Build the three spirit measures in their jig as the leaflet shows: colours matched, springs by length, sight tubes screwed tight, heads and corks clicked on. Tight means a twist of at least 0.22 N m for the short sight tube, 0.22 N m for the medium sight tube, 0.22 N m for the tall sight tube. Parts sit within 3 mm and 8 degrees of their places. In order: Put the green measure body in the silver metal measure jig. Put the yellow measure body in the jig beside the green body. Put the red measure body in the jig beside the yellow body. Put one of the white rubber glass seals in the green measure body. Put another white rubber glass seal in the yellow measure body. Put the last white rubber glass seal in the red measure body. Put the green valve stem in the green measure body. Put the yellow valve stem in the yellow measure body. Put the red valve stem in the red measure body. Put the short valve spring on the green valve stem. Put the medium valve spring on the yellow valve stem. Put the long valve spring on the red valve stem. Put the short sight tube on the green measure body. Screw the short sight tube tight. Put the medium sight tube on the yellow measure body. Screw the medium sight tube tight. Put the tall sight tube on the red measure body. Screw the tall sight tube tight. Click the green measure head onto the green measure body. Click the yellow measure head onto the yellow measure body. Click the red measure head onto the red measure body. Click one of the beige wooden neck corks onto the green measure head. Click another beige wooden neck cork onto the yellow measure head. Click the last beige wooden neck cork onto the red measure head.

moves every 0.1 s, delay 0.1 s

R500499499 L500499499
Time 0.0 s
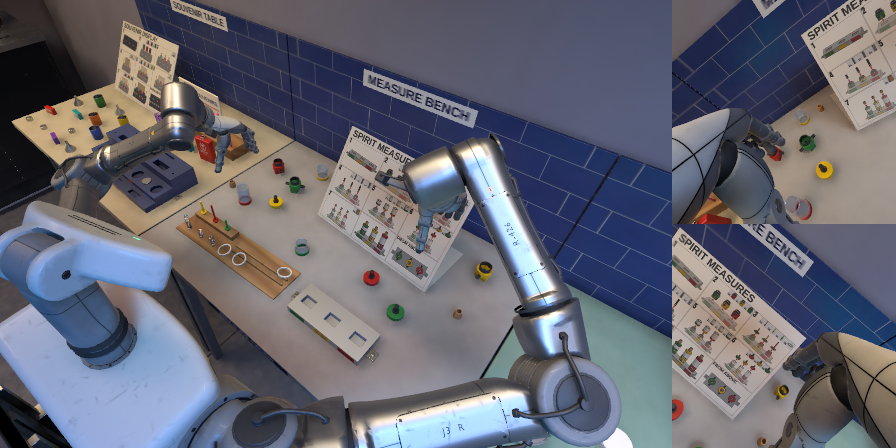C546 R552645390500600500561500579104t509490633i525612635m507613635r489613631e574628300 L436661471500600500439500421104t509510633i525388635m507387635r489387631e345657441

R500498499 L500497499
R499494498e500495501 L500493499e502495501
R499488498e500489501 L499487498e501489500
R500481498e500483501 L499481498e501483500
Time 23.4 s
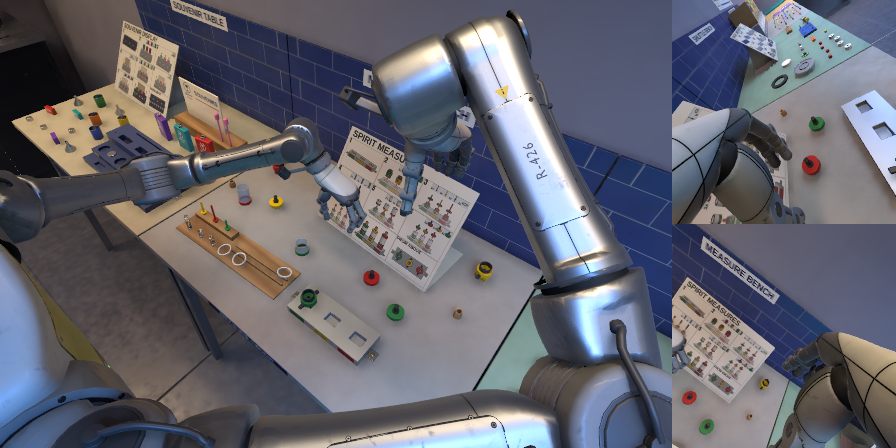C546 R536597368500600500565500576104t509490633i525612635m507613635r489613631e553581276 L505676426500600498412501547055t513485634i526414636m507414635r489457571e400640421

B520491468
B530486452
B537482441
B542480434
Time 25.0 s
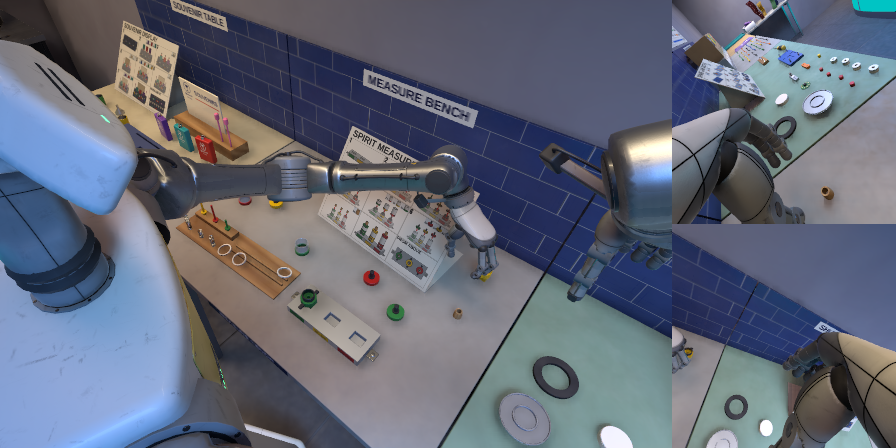C546 R587597327500600500587500550104t509490633i525612635m507613635r489613631e573581235 L577676393500600498432501573055t513485634i526414636m507414635r489457571e476640423

hold
hold
hold
L499487500
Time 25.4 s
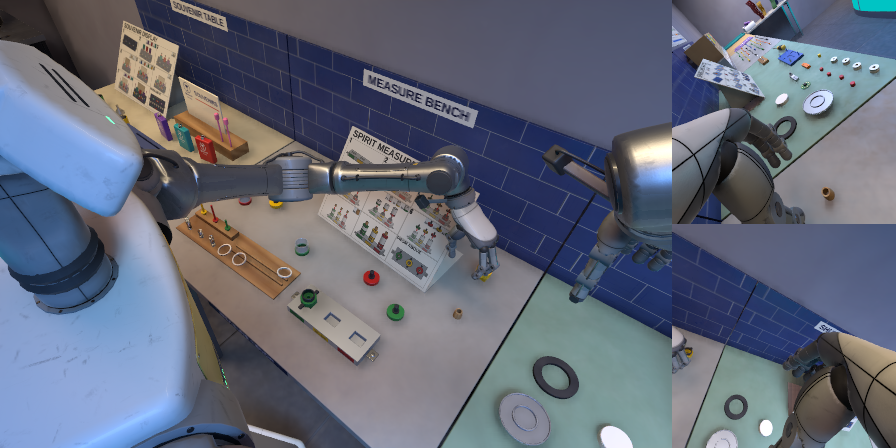C546 R587597327500600500587500550104t509490633i525612635m507613635r489613631e573581235 L577676393500600498432501573055t513485634i526414636m507414635r489457571e476640423

L499473500
L500457501500499500500
L501449502500496500500
L505451505500490500500
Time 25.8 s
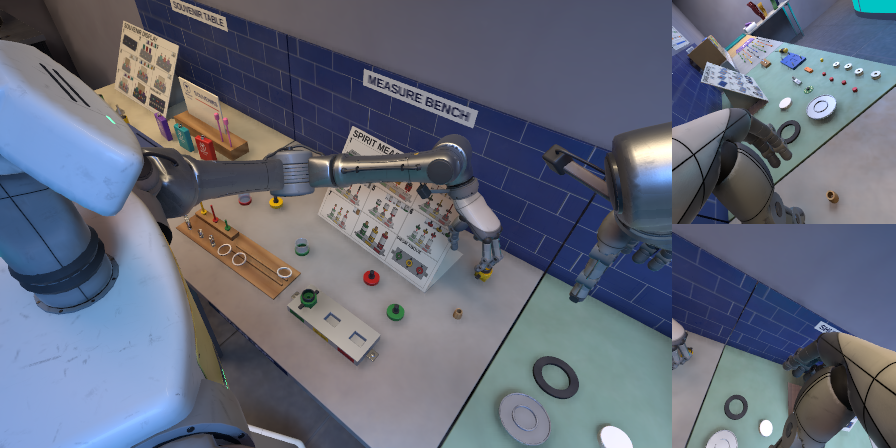C546 R587597327500600500587500550104t509490633i525612635m507613635r489613631e573581235 L577667393500600499432501573055t513485634i526414636m507414635r489457571e477636425

L508461508500484500500
L511473511500481500500
L511482511500480500500
L511488511500480500500
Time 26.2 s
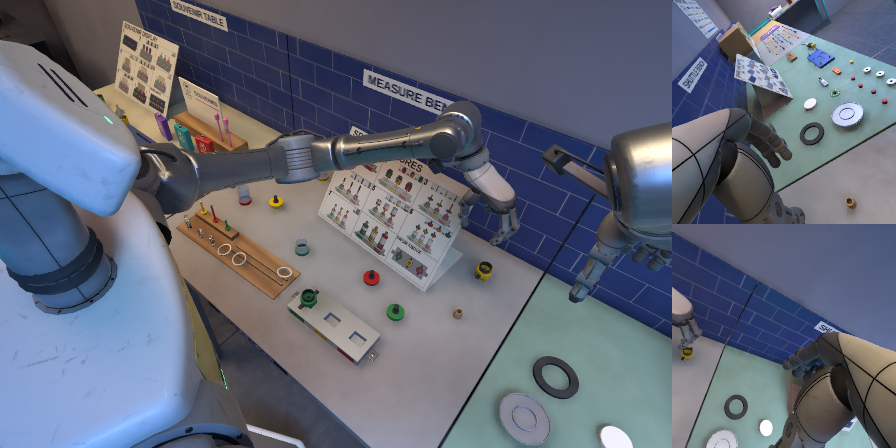C546 R587597327500600500587500550104t509490633i525612635m507613635r489613631e573581235 L581650396500600499419501558055t513485634i526414636m507414635r489457571e480629427

L511491511500480500500
L511494511501480500500
L511496510501480500500
L511498510501480499500
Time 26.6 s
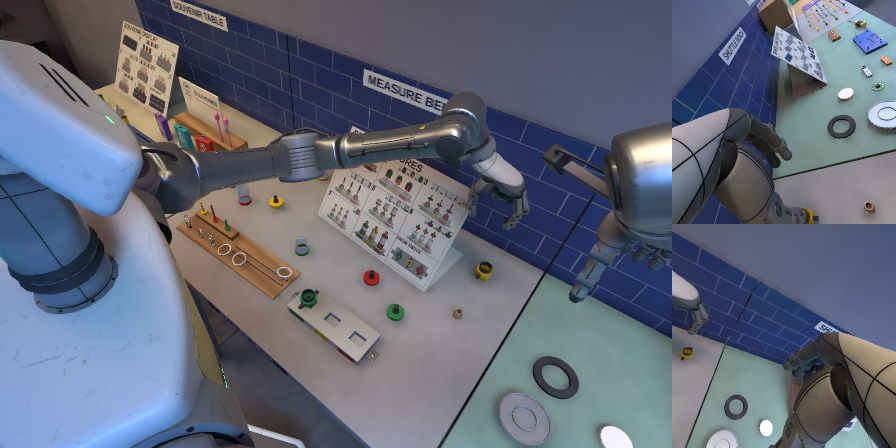C546 R587597327500600500587500550104t509490633i525612635m507613635r489613631e573581235 L586647400500600498405500533055t513485634i526414636m507414635r489457571e482627425

L511499510501480499500
L511499511501480500500
L511499511501480500500
L511500510501480500500
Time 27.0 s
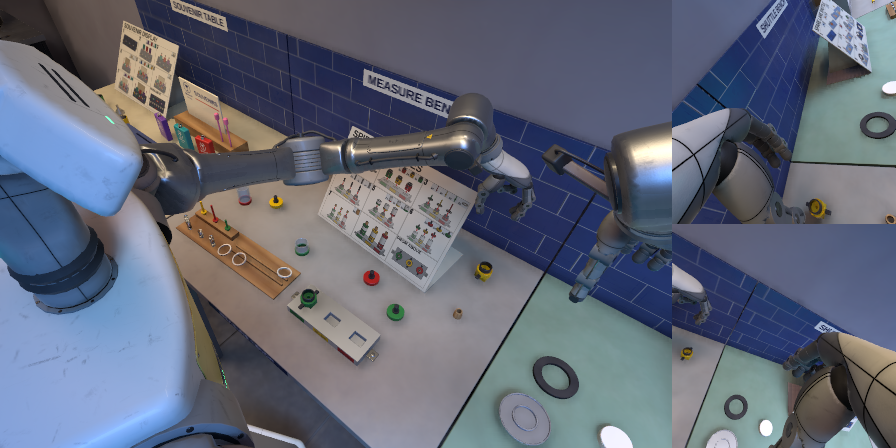C546 R587597327500600500587500550104t509490633i525612635m507613635r489613631e573581235 L591646405500600499400500504055t513485634i526414636m507414635r489457571e485627423

L511501510501479500500
L511502510501480500500
L511504511501480500500
L511506511501480500500
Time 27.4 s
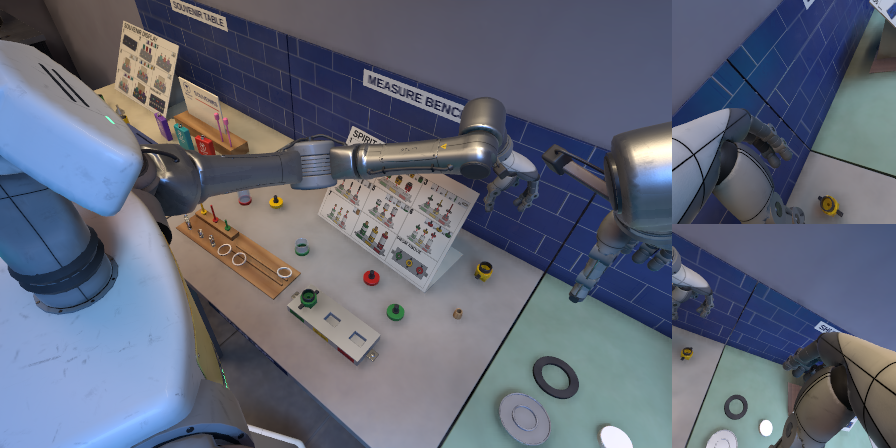C546 R587597327500600500587500550104t509490633i525612635m507613635r489613631e573581235 L597646409500600499403499475055t513485634i526414636m507414635r489457571e490626418

L510508511501480500500
L510511510501480499500
L511515510501480499500
L510524510501482500500
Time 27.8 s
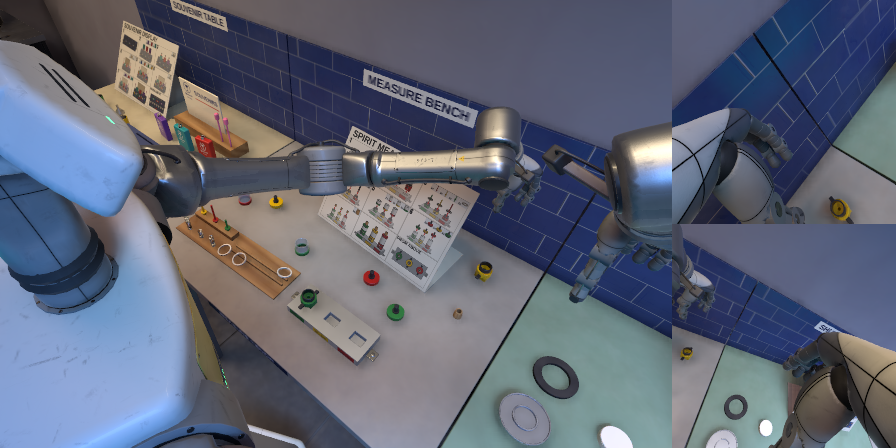C546 R587597327500600500587500550104t509490633i525612635m507613635r489613631e573581235 L602650414500600499414499449055t513485634i526414636m507414635r489457571e495626412

L508532508501484500500
L504537505501490500500
L500539503501495500500
L498539501
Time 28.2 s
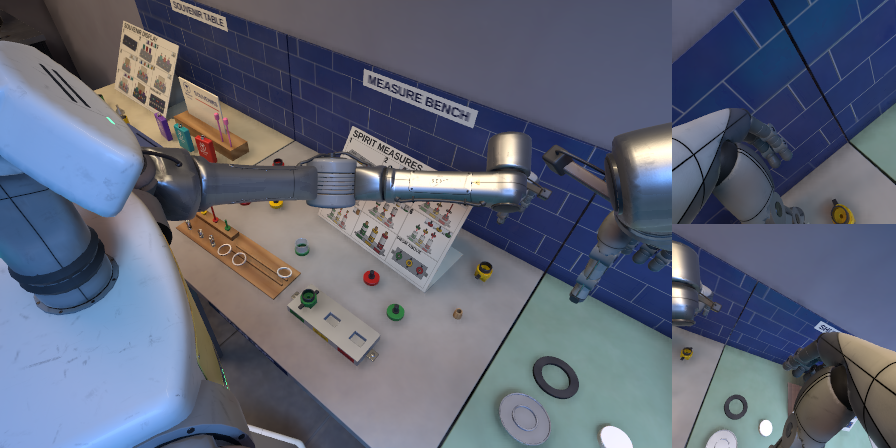C546 R587597327500600500587500550104t509490633i525612635m507613635r489613631e573581235 L606661417500600499428499431055t513485634i526414636m507414635r489457571e499627404

L497539500e499511492
L498537499
L497537501
L498538500
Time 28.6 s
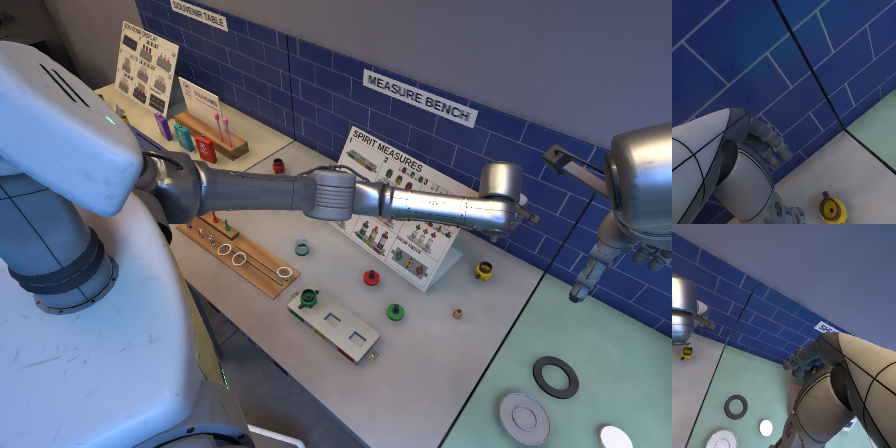C546 R587597327500600500587500550104t509490633i525612635m507613635r489613631e573581235 L606678417499600500428500430055t513485634i526414636m507414635r489457571e498632401

L498537500
L498532499
L497526500
L497514500
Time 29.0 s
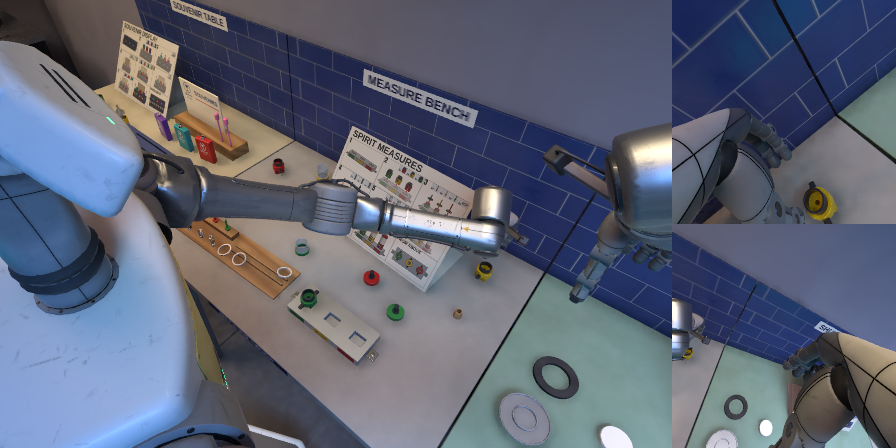C546 R587597327500600500587500550104t509490633i525612635m507613635r489613631e573581235 L606693417499600500428499430055t513485634i526414636m507414635r489457571e498637396

hold
hold
hold
hold
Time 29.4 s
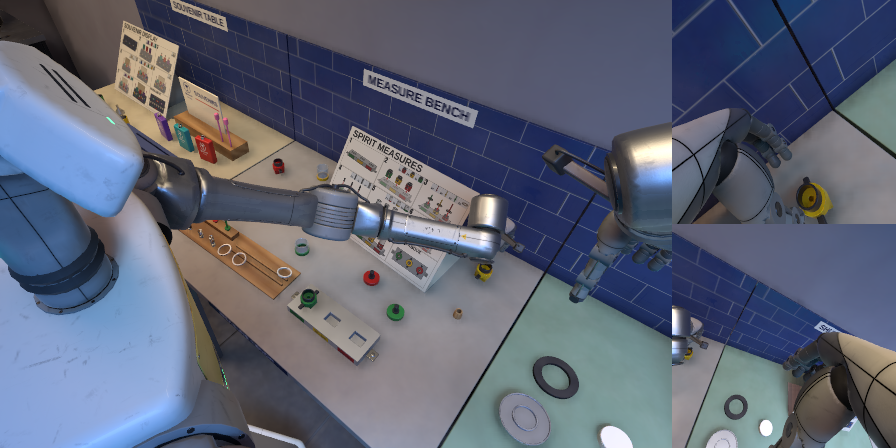C546 R587597327500600500587500550104t509490633i525612635m507613635r489613631e573581235 L606697417500600500428500430055t513485634i526414636m507414635r489457571e498638394

hold
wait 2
L497507498
L496515498
L496521498
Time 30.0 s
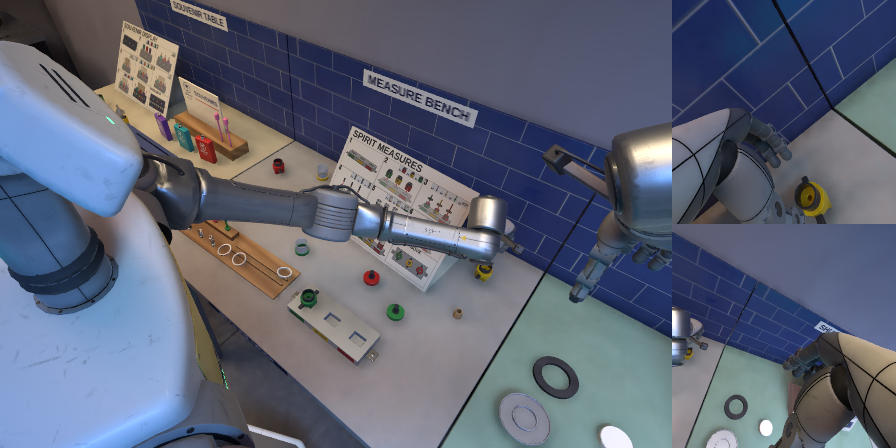C546 R587597327500600500587500550104t509490633i525612635m507613635r489613631e573581235 L606699417500600500428500430055t513485634i526414636m507414635r489457571e498638393

L496520499
L497519499
L497515500
L496507500
